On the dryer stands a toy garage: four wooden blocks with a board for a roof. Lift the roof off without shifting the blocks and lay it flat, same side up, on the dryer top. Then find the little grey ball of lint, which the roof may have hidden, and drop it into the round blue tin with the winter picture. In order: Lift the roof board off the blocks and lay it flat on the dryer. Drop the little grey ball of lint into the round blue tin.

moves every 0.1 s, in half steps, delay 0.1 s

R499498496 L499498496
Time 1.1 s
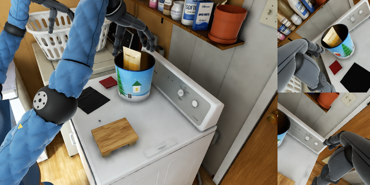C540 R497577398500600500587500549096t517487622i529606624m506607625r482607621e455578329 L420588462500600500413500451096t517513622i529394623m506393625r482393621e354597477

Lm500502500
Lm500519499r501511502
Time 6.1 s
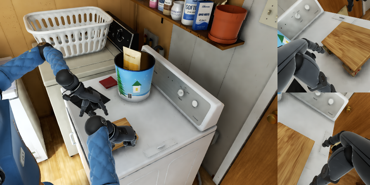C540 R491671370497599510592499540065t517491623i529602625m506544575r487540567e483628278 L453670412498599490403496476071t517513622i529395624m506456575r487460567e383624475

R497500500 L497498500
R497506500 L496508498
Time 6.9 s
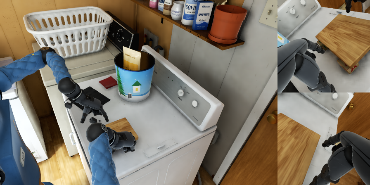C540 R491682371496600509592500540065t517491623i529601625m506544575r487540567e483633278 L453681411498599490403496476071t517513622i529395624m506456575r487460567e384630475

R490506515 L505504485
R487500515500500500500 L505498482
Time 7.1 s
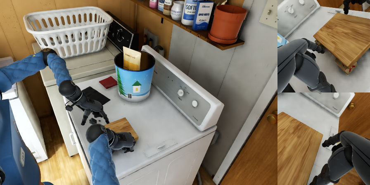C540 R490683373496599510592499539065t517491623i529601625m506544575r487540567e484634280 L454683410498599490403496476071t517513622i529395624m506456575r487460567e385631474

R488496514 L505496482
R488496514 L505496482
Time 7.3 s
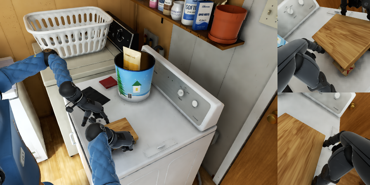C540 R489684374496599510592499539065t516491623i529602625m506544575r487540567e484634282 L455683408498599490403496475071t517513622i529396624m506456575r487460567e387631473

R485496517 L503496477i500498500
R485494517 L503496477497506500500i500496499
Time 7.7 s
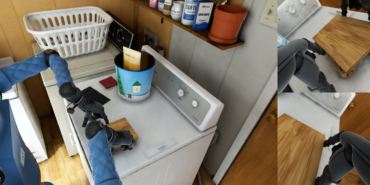C540 R489684375497600509593500537064t510492623i529602625m506544575r487540567e484634284 L455682407498600491404496472068t517513622i528401626m506456575r487460567e389631472

R486484514t511498500 L500486480i501490496e506488497
R486472514t512498501 L500474480i501488496
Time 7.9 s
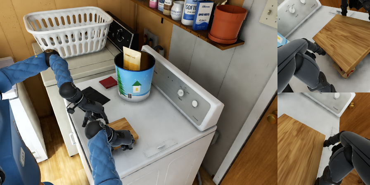C540 R489683375497600509593500537064t510492622i529602625m506544575r487540567e484634284 L455682407498600491404495471068t517513622i528401626m506456575r487460567e390631471

R486464514t513498501 L502462482i501486495
R486460514t514498501 L503458480
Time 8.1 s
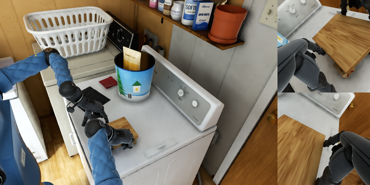C540 R489680375497600509593500538064t511492622i529601625m506544575r487540567e485634284 L455680407497600491404495471068t517513622i528401625m506456575r487460567e390629471

R486466514t515498500 L503460480i501487495
R486478514t516498500 L503472480i501487494
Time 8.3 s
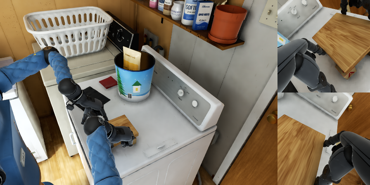C540 R489677375497600509593499538065t512492623i529602625m506544575r487540567e485632284 L455677407497600491404494471068t517513622i528401626m506456575r487460567e390627471

R486488514t516498500 Li502485493
Rt517498500 Li502484493
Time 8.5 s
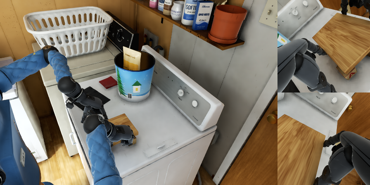C540 R488676375497600509592499538065t513491622i529601625m506544575r487540567e485631284 L455675407497600491405494471068t517513622i528401626m506456575r487460567e390626471

Ri500501500 Li502483492
Rt516499500 Li502482492
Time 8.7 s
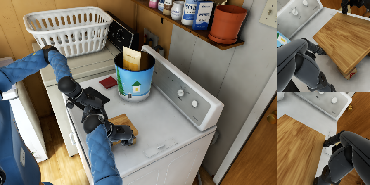C540 R488675375497600509592499538065t514491623i529601625m506544575r487540567e485631284 L455675407497600491405494470068t517513622i528400626m506456575r487460567e390626471

Rt516499499 Li502482492
Li502482492
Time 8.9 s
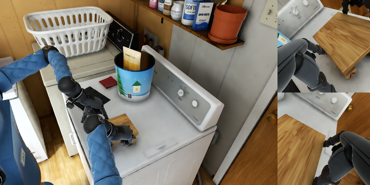C540 R489675375497600509592499538065t516490623i529601625m506544575r487540567e485631284 L455675408497600491405494470069t517513622i529398625m506456575r487460567e390626471

Rt515500499 Li502483492
Rt514501500 Li502484492
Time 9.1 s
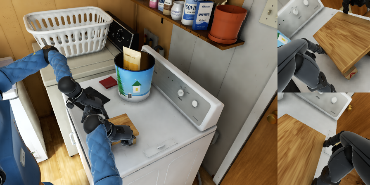C540 R489675374497600509593499538065t518490622i529601625m506544575r487540567e485631284 L455675408496600491405494470071t517513622i529395624m506456575r487460567e390626471

Rt514504501i500501499 Li502485492
Rt513504501
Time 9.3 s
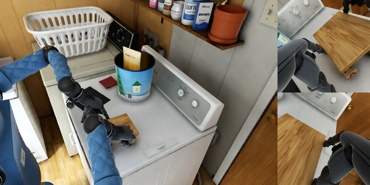C540 R489675374497600509593499537065t518491622i529602625m506544575r487540567e485631284 L455675408496600491405494469072t517513622i529394623m506456575r487460567e390626471

R484494518
R490494521 L510488479
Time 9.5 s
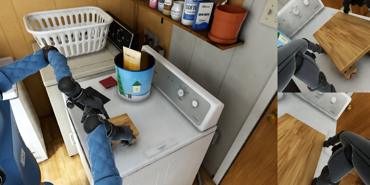C540 R489675374497600509593499537064t518491622i529601625m506544575r487540567e485631284 L455675408497600491405494469072t517513622i529394623m506456575r487460567e390626471

R499492525 L517488483
R515492536e504492521 L534486492i501486493
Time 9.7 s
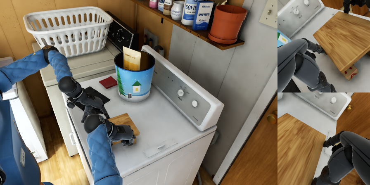C540 R489675375497600509593499537064t518491622i529601625m506544575r487540567e485631284 L456675408497600491405494469072t517513622i529394623m506456575r487460567e390626471

R531490547504494502500t512503501 L551486498496514496500
R547488555504492502500 L566482506i501487493
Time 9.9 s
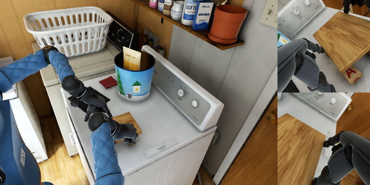C540 R492675376497600509593499537064t518491622i529601625m506544575r487540567e485630285 L458675410496600491405494469072t517513622i529394623m506456575r487460567e390626471

R555486561 L575482509496516493500
R559486565503492500500i500502499 L580480512496514493500e520500483
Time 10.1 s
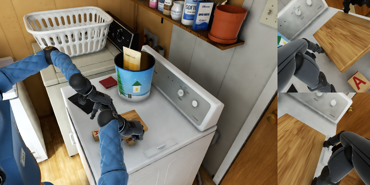C540 R501674381496600509592500539065t518491623i529601625m506544575r487540567e485629287 L467674414496600491406493468072t517513622i529394623m506456575r487460567e392626470

R559486568t512503500 L580480512i501487494e526496478
R558486566 L580478512496516493500
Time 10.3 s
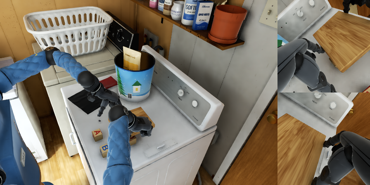C540 R508674385496600508592500539065t518491623i529601625m506544575r487540567e485629292 L473674417496600491406493467072t517513622i529394623m506456575r487460567e394626468

R556486568506492500500 L580480509496516493500i501488494
R556484571 L582480508496514493500
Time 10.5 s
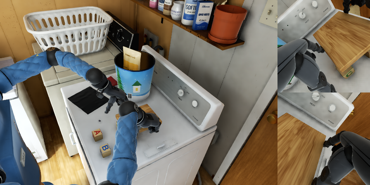C540 R516673390496600508592500540064t518492622i529602625m506544575r487540567e485629297 L481673422496600491406493466072t517513622i529393623m506456575r487460567e397625466

R554486568506492500500t511502501 L579482505i501490495
R538504560 L565500499496516493500
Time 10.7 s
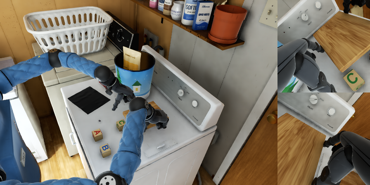C540 R527672396496600508591501541064t517492622i529602625m506544575r487540567e485629303 L492671427496600491407493464072t517513622i529392622m506456575r487460567e400626463

R519526551504494499500 L547522488i501492496
R499544540 L529540478i501494497e517528481
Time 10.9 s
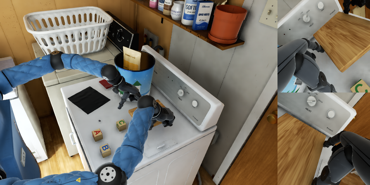C540 R532673399496600508591501542064t517492622i529602625m506544575r487540567e484629310 L497672430497600491407494464072t517513622i529392622m506456575r487460567e403627459

R484552532 L513548471i500497499e513528488
R477552528 L506550466i500500501
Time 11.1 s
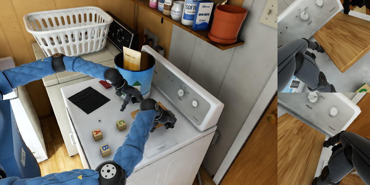C540 R535678400496600508591500542064t517492623i529601625m506544575r487540567e484632313 L499677431497600491407494464072t517513622i529394622m506456575r487460567e405629458

R475550526 L505548465i500501501
R477538525 L505536465i500499500
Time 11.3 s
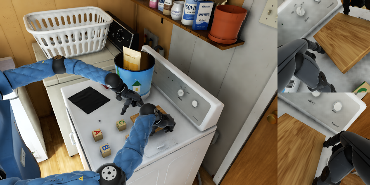C540 R535686401496600508590500543064t516491622i529601625m506544575r487540567e484635313 L500685432497600491407494464069t517513622i529398624m506456575r487460567e405632458

R478524524t514503501 L504522466i500497499
R480512525 L504512466
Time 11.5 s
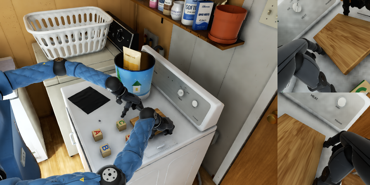C540 R535691401496600508590500543065t515491622i528600625m506544575r487540567e484638313 L500690431498600491407495464068t517513622i528401625m506456575r487460567e405635458

R480508525t515504501i500504498 L504508466i500496499
R480502525 L504502466i500496499
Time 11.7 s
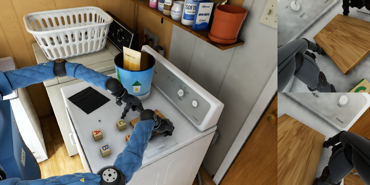C540 R535693401497600508590500543065t515491622i528600625m506544575r487540567e483639313 L500692431498600491407495465067t517513622i528402625m506456575r487460567e405637458

Rt516503501i501505498 Li500497499
Ri500505497
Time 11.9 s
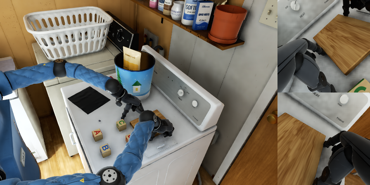C540 R535694401497600508590499544064t515491622i529601625m506544575r487540567e483640313 L500692431499600491407496465067t517513622i528402625m506456575r487460567e405637458

Rt517503500i501506497
Ri501507497 L501498466
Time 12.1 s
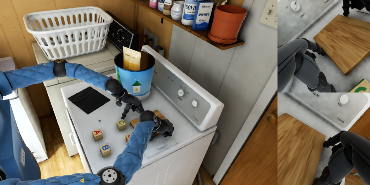C540 R535694401497600508590499544065t515491622i529601625m506544575r487540567e483640313 L500692431499600491406496465067t517513622i528403625m506456575r487460567e405637458

Ri501507497 Li500497499
Ri501507497 Li500498500
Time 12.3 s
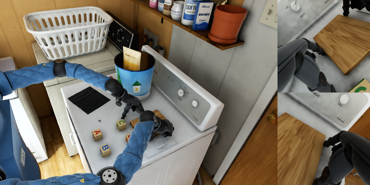C540 R535694401497600508590499544064t515492622i529602625m506544575r487540567e483640313 L500692431499600491406496465067t517513622i528403625m506456575r487460567e404637458

Ri501507497
Ri501507497 Li500499500
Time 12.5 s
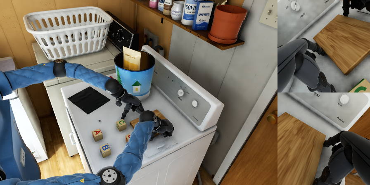C540 R535694401497600508590499544064t515493622i529602625m506544575r487540567e483640313 L500692431499600491407496465067t517513622i528403625m506456575r487460567e404637458

Ri501507496
Ri501508496 Li500499500
